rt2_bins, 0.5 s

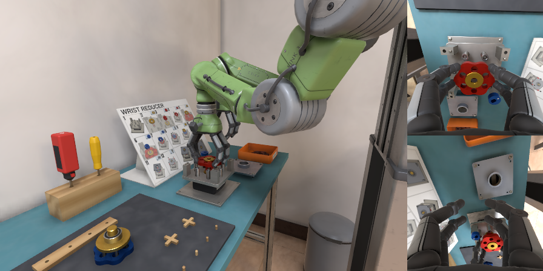R 385 -160 143, 0 0 -100, -98 18 0, 36, tips 19 -26 146, 18 26 146, -18 26 147, -18 -26 146. L 362 14 102, 0 0 -100, 100 -1 -1, 49, tips 19 30 146, 18 -34 146, -18 -47 147, -18 43 146. Base. Camera 47 582 350, 48 -84 -25, -87 -50 -2

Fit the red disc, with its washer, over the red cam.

0 128 128 128 128 128 128 181 128 128 128 128 128 128 128 128 128 128 128 128 128 128 115 128 128 128 186 128 128 128 129 129 128 129 129 128 129 128 128 128 128 128
